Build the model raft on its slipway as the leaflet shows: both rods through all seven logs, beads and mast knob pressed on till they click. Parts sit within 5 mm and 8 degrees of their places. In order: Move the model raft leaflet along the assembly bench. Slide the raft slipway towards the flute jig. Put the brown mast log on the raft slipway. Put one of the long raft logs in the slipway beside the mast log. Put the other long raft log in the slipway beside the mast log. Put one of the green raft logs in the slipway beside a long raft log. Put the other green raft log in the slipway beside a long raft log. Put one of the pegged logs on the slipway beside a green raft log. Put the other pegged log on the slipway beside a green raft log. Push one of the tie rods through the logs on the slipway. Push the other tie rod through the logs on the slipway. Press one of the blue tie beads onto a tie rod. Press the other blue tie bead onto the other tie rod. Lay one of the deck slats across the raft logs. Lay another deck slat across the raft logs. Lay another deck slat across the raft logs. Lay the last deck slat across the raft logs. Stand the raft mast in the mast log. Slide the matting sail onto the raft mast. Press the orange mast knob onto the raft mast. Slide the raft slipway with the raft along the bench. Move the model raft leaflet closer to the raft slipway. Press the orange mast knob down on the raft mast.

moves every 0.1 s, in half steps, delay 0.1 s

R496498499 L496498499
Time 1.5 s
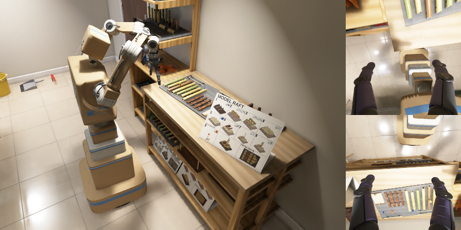C538 R470689592500600500456500590126t500426646i500574647e444625543 L447699672500600500544500410126t500575646i500426647e391632672

R496496499 L496496499
R498490499e501494504 L496490499e503494497
R499484497e501486504 L496484499e501486496
R497476497e501480504 L496476499e502478494
R497470497e498474506 L496470499e502472492
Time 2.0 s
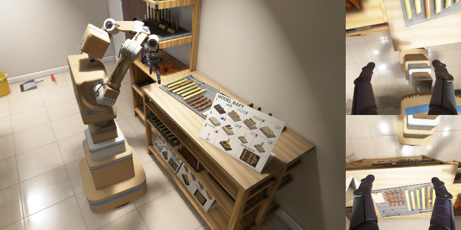C538 R470687592500600500456500590126t500426646i500574647e444623543 L447696672500600500544500410126t500575646i500426647e391630671

R496462499e498468506 L499462497e502466492
R498456499e498462508 L499456497e502460492
R498452499e496458507 L496450499e501456490
R498444499e491456510 L496444499e500454485
R496440499e487454513 L496442499e502454482
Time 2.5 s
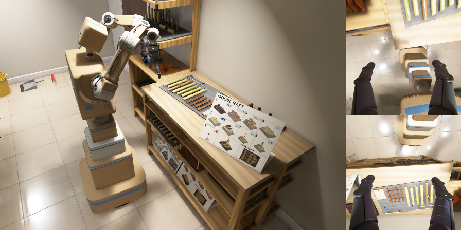C538 R470676592500600500456500590126t500426646i500574647e442613544 L447685672500600500544500410126t500575646i500426647e390620670

R497450497e493458508 L498450499e502458488
R496458499e501462504 L498458499e502462494
R498454499e498460508 L497454497e502460494
R498452499e498458508 L496452499e502458494
R496454499e498460506 L496454499e502460494
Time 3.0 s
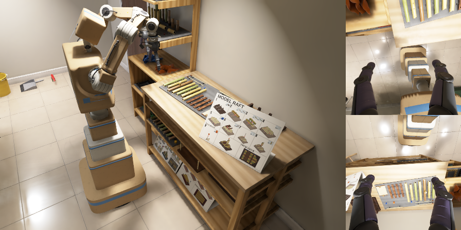C538 R470662592500600500456500590126t500426646i500574647e440600545 L447672672500600500544500410126t500575646i500426647e390607667

R497458497e501460504 L496458499e503460497
R499458497e501462504 L496458499e503462497
R498454499e498460508 L498454499e502460494
R496454499e500460506 L498454499e502458494
R496458499e503462503 L496458499e503460499
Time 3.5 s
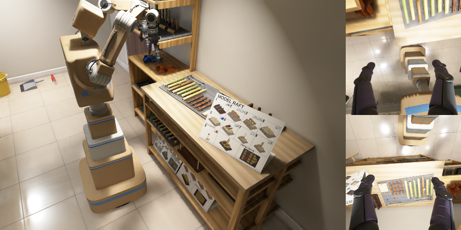C538 R470651592500600500456500590126t500426646i500574647e440589546 L447660672500600500544500410126t500575646i500426647e389595666

R499456497e501460504 L497456497e503460497
R499454497e498458508 L497452497e504460495
R496456499e500460506 L496454499e503460497
R496454499e500460506 L496456499e503460497
R496456499e501460504 L496456499e503460497
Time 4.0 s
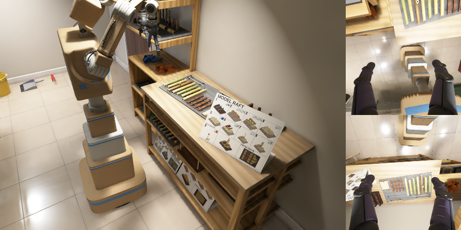C538 R470639592500600500456500590126t500426646i500574647e440577546 L447648672500600500544500410126t500575646i500426647e389583666

R496456499e501460504 L496456499e503460497
R497454497e500460506 L498454499e503458497
R497454497e500460506 L498454499e504458495
R498454499e500458506 L497452497e503458497
R498456499e501458504 L497454497e503458499
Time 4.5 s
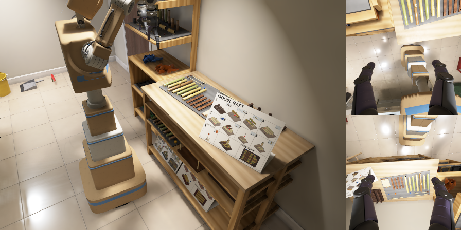C538 R470627592500600500456500590126t500426646i500574647e439566546 L447637672500600500544500410126t500575646i500426647e388571665

R497454497e501458504 L496454499e503458497
R497456497e501462504 L496456499e503460497
R496456499e500462506 L496456499e503460497
R496456499e502460507 L496456499e503460497
R496456499e501460504 L496454499e503458497
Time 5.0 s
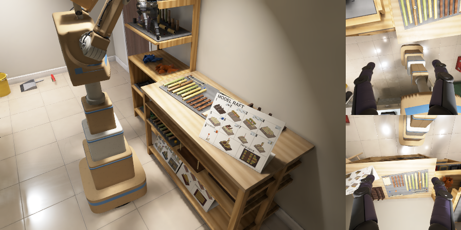C538 R470614592500600500456500590126t500426646i500574647e439551546 L447624672500600500544500410126t500575646i500426647e387556665

R497458497e503460505 L496456499e503460499
R497456497e500460506 L497456497e503460497
R496458499e503462505 L497456497e503460497
R496462499e506462502 L496460499e504460501
R497468497e511464497 L496468499e504462508
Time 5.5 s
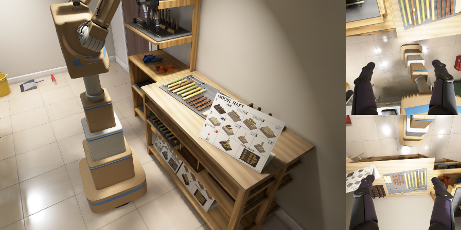C538 R470604592500600500456500590126t500426646i500574647e439542546 L447614672500600500544500410126t500575646i500426647e387547665

R497478497e508476501 L496478499e503474503
R497484497e503486503 L498482499e503484499
R496490499e500496506
Re499502508
hold
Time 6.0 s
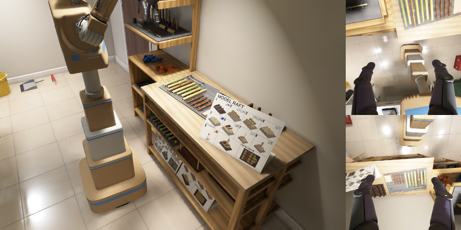C538 R470600592500600500456500590126t500426646i500574647e441536545 L447610672500600500544500410126t500575646i500426647e386539666

hold
hold
R494520486500496500500
R493544475498494499500e532508458
R493568464498490499500e537510445
R489586455500486500500e544522441
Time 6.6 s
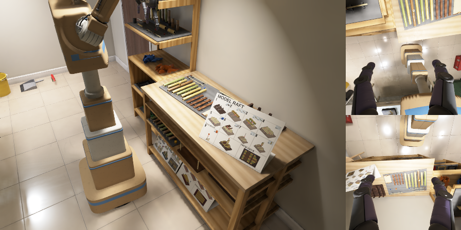C538 R470605590500600499454501589126t500426646i500574647e444537540 L447610673500600500544500410126t500575646i500426647e386539666

R487598450500484500500e553536446
R487602450498484499500e554542456
R487604450498484499500e555550465
R489604450498484499500
R489604450498486499500
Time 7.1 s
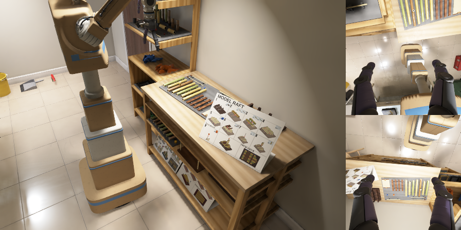C538 R467635576501600497441503581126t500426646i500574647e460549525 L447609672500600500544500410126t500575646i500426647e386539666

R487604450498484499500
R487604450498484499500
R487602450498484499500
R487602450498484499500
R486602451498484499500e535586484
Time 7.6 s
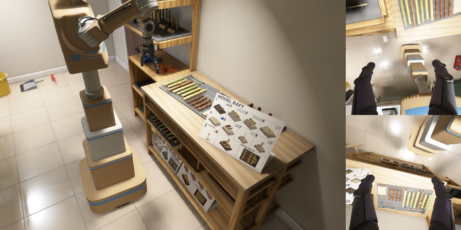C538 R465664563501600495429504571126t500426646i500574647e470566521 L447609672500600500544500410126t500575646i500426647e386539666

R488598454499486497500e532596479
R491588457499488497500e523596474
R492566466499490497500e512570481
R493546477499492497500e506544487 L494498500
R495520490
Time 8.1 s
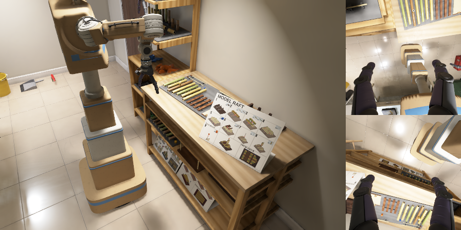C538 R463687552502600494422506562126t500426646i500574647e476587516 L447609672500600500544500410126t500575646i500426647e386539666

hold
R496496501
hold
hold
hold
R496496501
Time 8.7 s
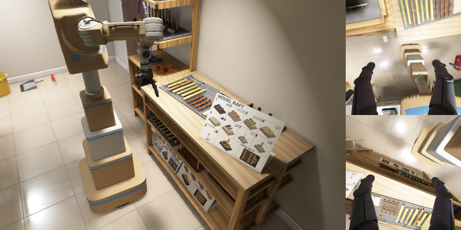C538 R462689551503600494421506561126t500426646i500574647e476587515 L447609672500600500544500410126t500575646i500426647e386539665

R495494503
R495494503
hold
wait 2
B502497494
B505491482
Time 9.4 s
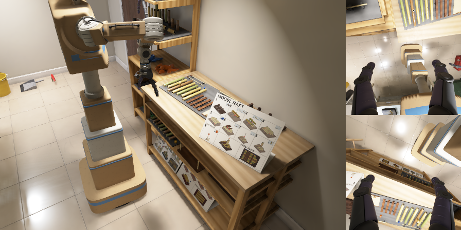C538 R462689551503600494421506561126t500426646i500574647e476587516 L447609672500600500544500410126t500575646i500426647e386539665

B509483469
B512476457
B514471446
B517465435
B519461429
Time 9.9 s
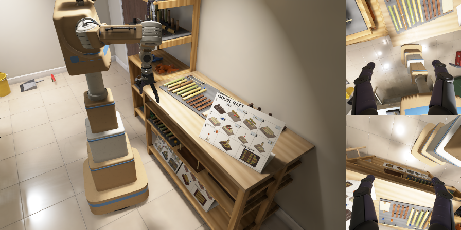C538 R466689529502600493431506573126t500426646i500574647e473587487 L470610651500600500530500405126t500575646i500426647e413540651

B519460427
B520459424
B519460425
B518462430
R494496503500500500500 B517465437
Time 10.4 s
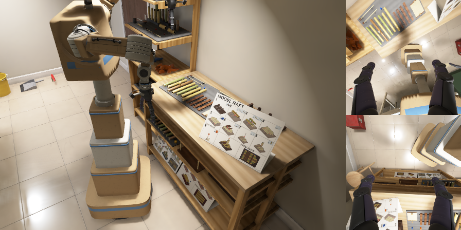C538 R465689488500600493454506588126t500426646i500574647e461587447 L502609604500600500503500400126t500575646i500426647e446539621

R495496505 B515470444
B512477457
B509482468
B505490482
B503497492
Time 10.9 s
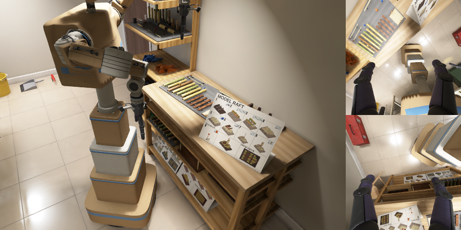C538 R459689464499600494469506595126t500426646i500574647e450587427 L514609572500600500486500401126t500575646i500426647e460539602

B505500493
B510499485
B516498476
B521498469
B527497461
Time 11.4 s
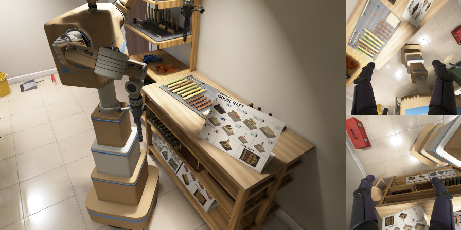C538 R458688461499600493474506596126t500426646i500574647e449587423 L519609567500600500481500402126t500575646i500426647e467540596

B531496453
B535495448
B538495444
B539494442
B541494439
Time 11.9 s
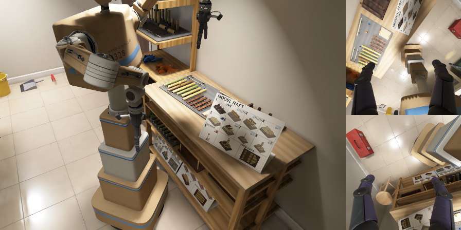C538 R460689445497600494491506599126t500426646i500574647e443587411 L538609539500600500464500407126t500575646i500426647e492540579

L496498500 B541494440
B540494441
B538494444
B536495447
B531496453
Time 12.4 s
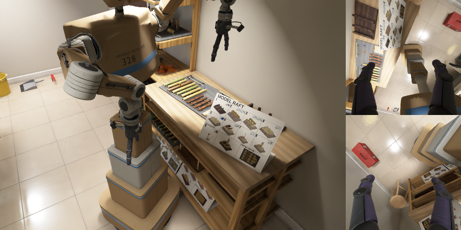C538 R457689427496600495513506599126t500426646i500574647e433587397 L554609501500600500445500417126t500575646i500426647e517539550

B528496458
B522497467
B517498475
B511499484
B506499492
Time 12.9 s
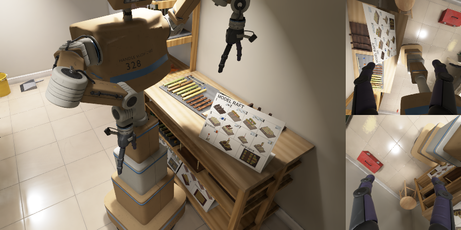C538 R452689416496600495527506596126t500426646i500574647e425587390 L559609475500600500433500425126t500575646i500426647e530539530

hold
hold
hold
hold
E501500
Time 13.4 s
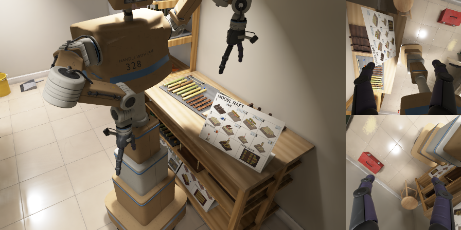C538 R452689415495600495528506596126t500426646i500574647e424587389 L559609473500600500432500426126t500575646i500426647e531539527

E514500
E541501
E576502
E605503
E619504
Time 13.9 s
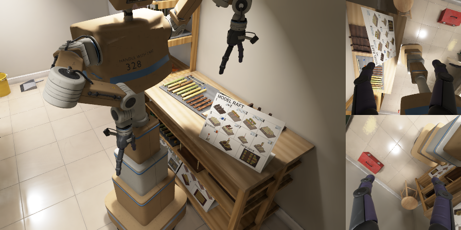C538 R452689415495600495528506596126t500426646i500574647e424587389 L559609473500600500432500426126t500575646i500426647e531539527

E615504
E590503
E556501
hold
hold
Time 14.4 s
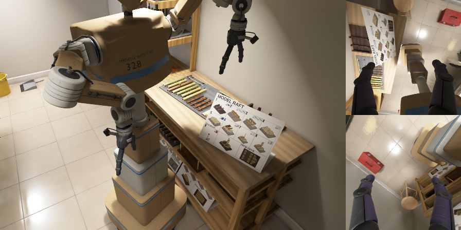C538 R452689415495600495528506596126t500426646i500574647e424587389 L559609473500600500432500426126t500575646i500426647e531540527

hold
hold
hold
hold
L513512514496500501500t500493500i500507500
L527530526492500499500t500488500i500512500e557516533
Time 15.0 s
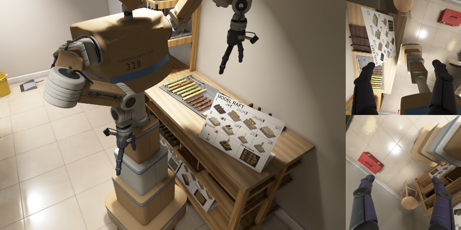C538 R452689415495600495528506596126t500426646i500574647e424587389 L560610473500600499432499426126t500573646i500428647e533540528

L543548537486498500500t500488500i500512500e585530554
L557562545482498501500t500491500i500511500e596544570
L564570550480498502500t500493500i500511500e593556579
L566574553480498500500t500495500i500511500e588568584
L566574553480498500500t500495500i500511500e573572582
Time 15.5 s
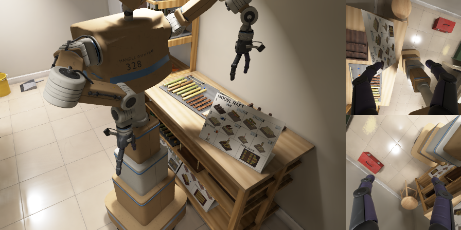C538 R452689415495600495528506596126t500426646i500574647e424587389 L574625482499599485434488426097t500558646i500445647e552548543

L566576553480498500500t500494500i500511500e561576581
L566576553478498500500t500493500i500511500e548576577
L566576551478498500500t500492500i500511500e537578573
L566574549480498500500t500492500i500512500e528578564
L568576551480498500500t500492500i500512500
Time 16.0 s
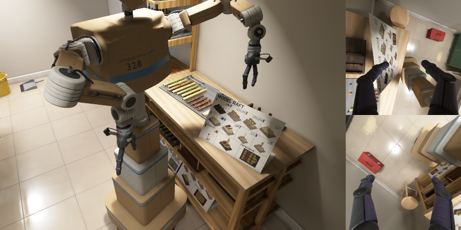C538 R452688415495600495528506596126t500426646i500574647e424587389 L593646495498594467435474429071t500548646i500461647e568568565

L566574549478498500500t500492500i500505500
L566576549478498500500t500493500i500506500
L566574549478498500500t500489500
L566574549478498500500t500495500i500502500
L561568546480498500500t500491498i500514496
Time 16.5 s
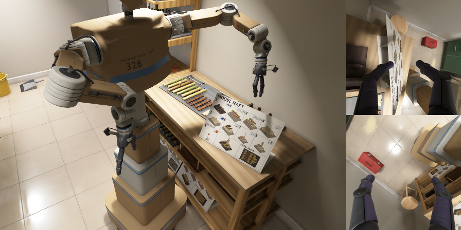C538 R452688415495600495528506596126t500426646i500574647e424587389 L611667508498586449437460434048t500535647i500471647e571585578

L554560541482498499500t500495500i500501500
L540546530486498498500t500489498i500514497
L525530518489498498500t500499500i500495501
L512514508t500501500i500495501
hold
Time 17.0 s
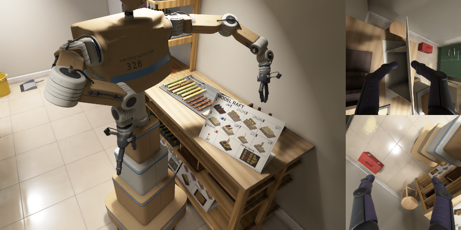C538 R452688415495600495528506596126t500426646i500574647e424587389 L624681516498579439438451439031t500526645i500478645e572599576

hold
hold
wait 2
L494494499
L491492497
hold
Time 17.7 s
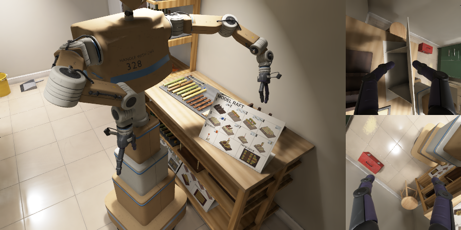C538 R452688415495600495528506596126t500426646i500574647e424587389 L624681516499579439437451439040t500529646i500472647e572600576

hold
hold
L479496506500498500500
L460494513
L443492520500496502500
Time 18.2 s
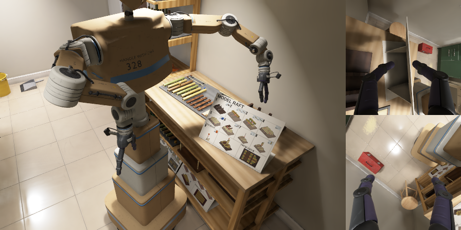C538 R453689415495600495528506596126t500426646i500574647e424587389 L621681517499579439438452438040t500529646i500472647e571598582

L435492522500496502500
L442494518
L458496514500498500500
L477496506
hold
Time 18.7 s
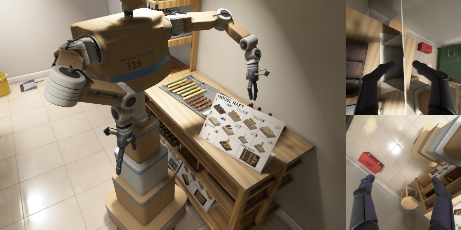C538 R452688415495600495528506596126t500426646i500574647e424587389 L609680521501579439440452436040t500529646i500472647e566596594

hold
hold
hold
hold
hold
L496498503
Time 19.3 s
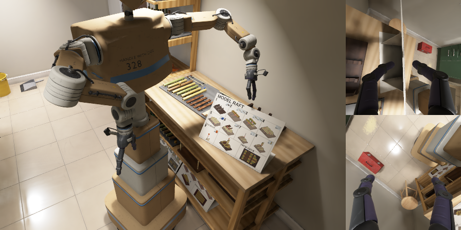C538 R452688415495600495528506596126t500426646i500574647e424587389 L608680522500579439440451436040t500529646i500472647e566596594

hold
L496496501
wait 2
L493512493t500496500i500505500
L489526486
L489532482498502500500t500496500
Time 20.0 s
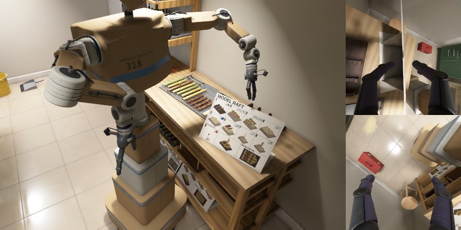C538 R452688415495600495528506596126t500426646i500574647e424587389 L608682521500579439440451436036t500527646i500474647e567598593

L487532482t500493499i500511497
L485528486t500500501i500502499
L488522490t500500501i500499500
L488518492
L488516492i500497501
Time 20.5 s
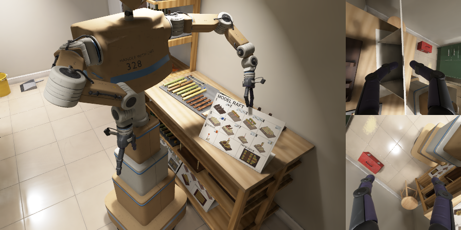C538 R452688415495600495528506596126t500426646i500574647e424587389 L605691517499579438440451437028t500523646i500479646e568601589

L491508494
hold
hold
hold
Lt500494499i500504500
hold
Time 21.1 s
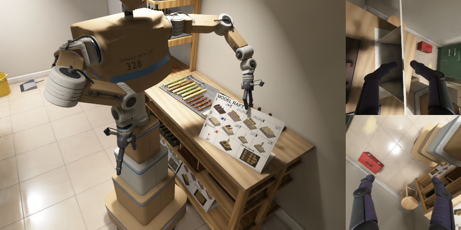C538 R452688415495600495528506596126t500426646i500574647e424587389 L604693516500579438440451437029t500523646i500478646e568602589

Lt500494500i500505500
Lt500496500i500505500
Lt500496500i500504500
Lt500495500i500505500
Lt500495500i500505500
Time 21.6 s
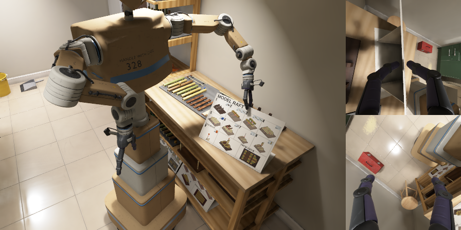C538 R452688415495600495528506596126t500426646i500574647e424587389 L604693516500579438440451437014t500515646i500484646e568602589

Lt500495500i500505500
Lt500495500i500505500
Lt500495500i500505500
Lt500495500i500505500
Lt500501500i500505500
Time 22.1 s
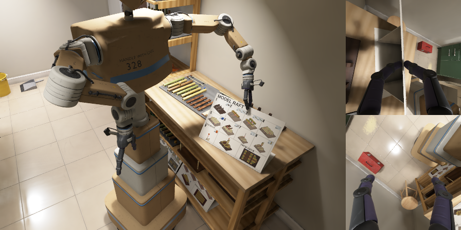C538 R452688415495600495528506596126t500426646i500574647e424587389 L604693516500579438440451437001t500508646i500491647e568602589

Lt500494497i500509496
Lt500482490i500525485
L496498499t500471482i500537473
Lt500470480i500539470
Lt500470480i500539470
hold
L496492501t500471481
L498486500502502500500
